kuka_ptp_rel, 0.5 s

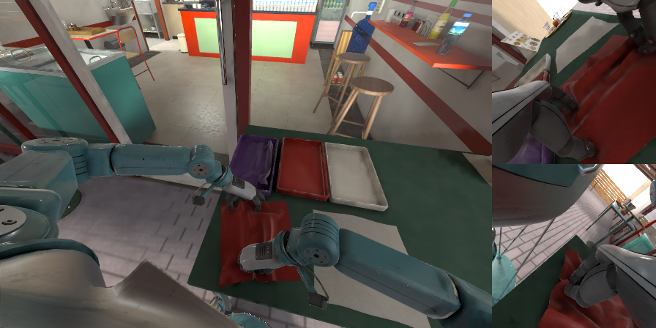R joints 61 16 -87 111 67 -60 -21, 265 75 15, 0 0 -100, -36 93 0, 0, tips 15 44 122, 17 58 125, 5 55 124. L joints 55 62 -73 117 71 -43 -13, 409 188 15, 1 0 -100, -45 89 -1, 67, tips 15 -7 125, 21 -90 126, 4 -89 125. Torso joints 299. Base. Head 28 46. Camera 142 37 535, 61 33 -72, 47 -88 0

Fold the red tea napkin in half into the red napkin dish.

R: PTP_REL {A1 0.00, A2 0.05, A3 0.01, A4 0.01, A5 0.04, A6 0.03, A7 -0.06}
L: PTP_REL {A1 0.03, A2 0.08, A3 0.02, A4 0.08, A5 0.05, A6 -0.05, A7 0.00}
L: GRIP(37.1)
L: SET_thumb({thumb_x 1.3, thumb_y -34.1, thumb_z -2.6})
L: SET_index({index_x -0.5, index_y 17.8, index_z -0.5})
L: SET_middle({middle_x 0.0, middle_y 11.8, middle_z -1.1})
